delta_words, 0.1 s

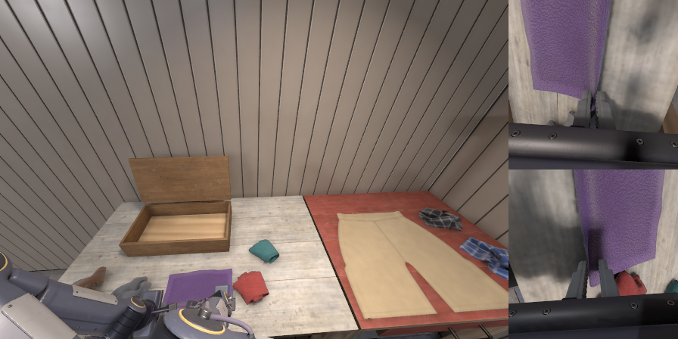R -108 767 246, -3 93 37, -6 -37 93, 15. L -335 768 230, -3 93 37, 6 37 -93, 6. Base. Camera 796, 0 56 83, 100 0 0

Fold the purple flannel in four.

R up 9 near 2 tipnear 3 tipright 1 open 13 L up 8 near 3 tipnear 3 open 22 B500500500
